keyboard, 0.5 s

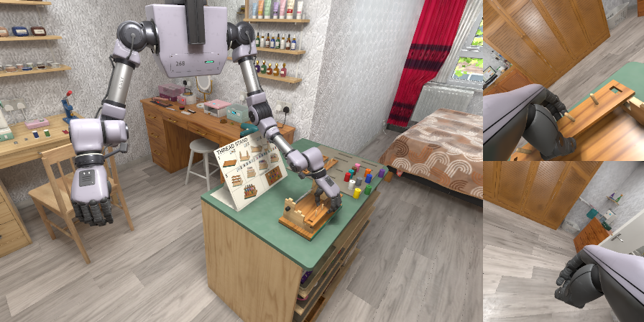R -341 452 490, 0 100 0, 33 0 -94, 3, tips 15 37 125, 21 56 125, 5 55 125, -12 57 122, -30 57 109. L 364 688 823, 1 100 1, -71 0 70, 37, tips 15 -20 124, 23 -72 126, 5 -72 125, -13 -72 122, -32 -67 109. Base. Camera 1510, 1 49 87, 100 -2 0

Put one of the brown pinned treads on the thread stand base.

L> a4 f15 w3 k1 j1 x15 index 0 1 0
